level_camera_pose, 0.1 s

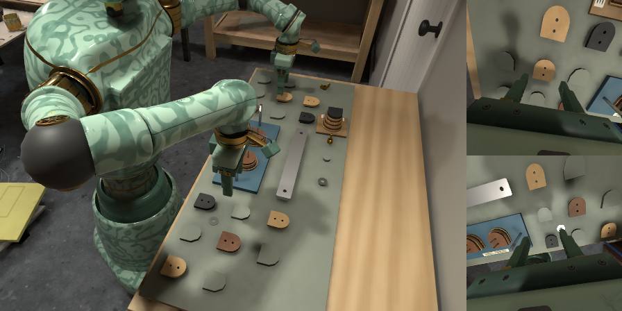R -3 567 503, 0 100 1, -31 1 -95, 59. L 158 619 958, 0 100 0, -31 0 -95, 62. Base. Camera 686, 0 70 71, 100 0 0
R499642376500600501469501405059 L539655489500600500469500405062 B500500500

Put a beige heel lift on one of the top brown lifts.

R497645364500600500469500405059
